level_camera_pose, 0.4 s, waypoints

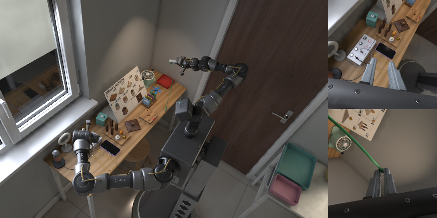R 249 1231 1523, -73 42 54, -66 -64 -39, 8. L -221 1392 906, 14 81 58, 97 -1 -23, 27. Base. Camera 1744, 12 76 64, 99 -15 0
R562808631427542554434436461008 L445848477514581558597499477027 B500500500

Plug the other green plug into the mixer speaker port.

R562808631427543554434436461004
